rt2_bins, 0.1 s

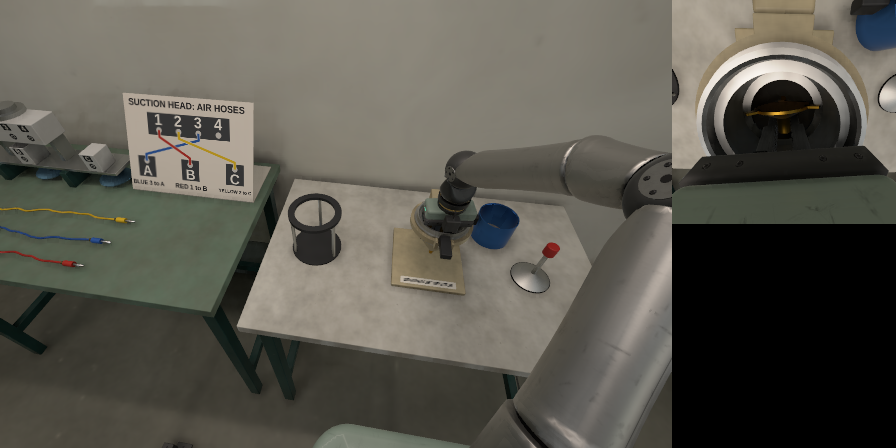R 580 -13 884, 4 0 -100, 11 -99 0, 17. Base. Camera 11 163 1506, 68 11 -73, 16 -99 0

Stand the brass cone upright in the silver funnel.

0 128 128 133 128 128 128 254 128 128 128
